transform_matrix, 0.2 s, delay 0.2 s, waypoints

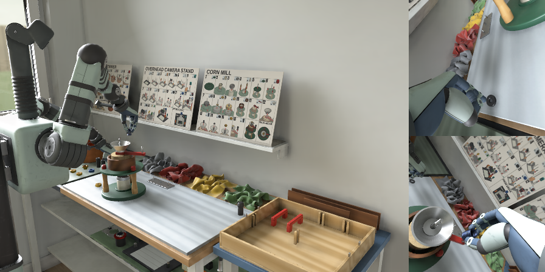R 464 21 311, 0 0 -100, 98 20 0, 10, tips 13 27 104, 20 51 105, 6 48 105, -8 36 47. L 562 348 48, 0 0 -100, -71 70 0, 0, tips 18 -36 68, 15 -37 103, 5 -36 63, -9 -34 55. Base. Camera -375 -1211 657, 70 66 -25, 68 -73 -1
right matrix: -0.199 0.980 0.000 0.464 0.980 0.199 -0.003 0.021 -0.003 0.000 -1.000 0.311; gripper: 0.010; thumb: 0.013 0.027 0.104; index: 0.020 0.051 0.105; middle: 0.006 0.048 0.105; ring: -0.008 0.036 0.047
left matrix: -0.703 -0.712 -0.001 0.562 -0.712 0.703 0.003 0.348 -0.001 0.003 -1.000 0.048; gripper: 0.000; thumb: 0.018 -0.036 0.068; index: 0.015 -0.037 0.103; middle: 0.005 -0.036 0.063; ring: -0.009 -0.034 0.055
base: 0.000 0.000 0.000

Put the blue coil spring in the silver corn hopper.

right matrix: -0.192 0.981 0.002 0.451 0.981 0.192 -0.001 0.069 -0.001 0.002 -1.000 0.305; gripper: 0.000; thumb: 0.014 0.040 0.100; index: 0.019 0.044 0.103; middle: 0.005 0.043 0.102; ring: -0.008 0.035 0.048
left matrix: -0.703 -0.712 0.004 0.562 -0.712 0.703 -0.003 0.348 0.000 -0.005 -1.000 0.048; thumb: 0.018 -0.038 0.068; index: 0.014 -0.040 0.104
